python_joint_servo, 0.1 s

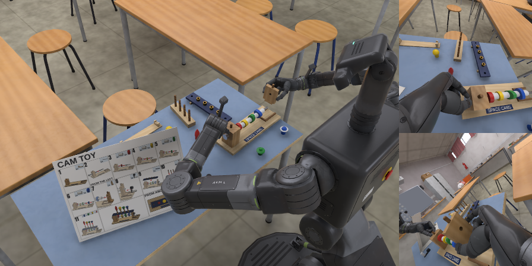R joints 60 59 -94 57 15 65 132, 501 -322 862, -13 97 -19, 99 14 8, 36, tips 14 12 124, 15 82 125, 6 45 63, -10 43 56, -22 42 51. L joints 65 32 -80 101 51 -53 101, 489 -18 847, -17 -68 -71, -92 -14 36, 0, tips 15 -38 125, 16 -56 126, 6 -44 74, -10 -40 66, -21 -39 60. Torso joints 279. Base. Camera -191 741 1878, 52 -47 -72, -68 -74 0
right.servo_j([1.050, 1.034, -1.643, 0.989, 0.263, 1.136, 2.310])
right.gripper.move(0.036)
right.move_thumb(0.014, 0.012, 0.124)
right.move_index(0.015, 0.082, 0.125)
right.move_middle(0.006, 0.045, 0.063)
right.move_ring(-0.010, 0.043, 0.056)
right.move_little(-0.022, 0.042, 0.051)
left.servo_j([1.141, 0.565, -1.399, 1.757, 0.898, -0.919, 1.763])
left.gripper.move(0.000)
left.move_thumb(0.015, -0.038, 0.125)
left.move_index(0.016, -0.056, 0.126)
left.move_middle(0.006, -0.044, 0.074)
left.move_ring(-0.010, -0.040, 0.066)
left.move_little(-0.021, -0.039, 0.060)
torso.move(0.279)
base.move(0.000, 0.000, 0.000)

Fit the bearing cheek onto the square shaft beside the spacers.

right.servo_j([0.995, 1.033, -1.678, 1.007, 0.381, 1.060, 2.268])
right.gripper.move(0.021)
right.move_thumb(0.016, 0.027, 0.122)
right.move_index(0.016, 0.067, 0.123)
right.move_little(-0.021, 0.041, 0.052)
left.servo_j([1.141, 0.566, -1.398, 1.758, 0.899, -0.919, 1.763])
left.move_thumb(0.016, -0.038, 0.125)
left.move_middle(0.006, -0.044, 0.075)
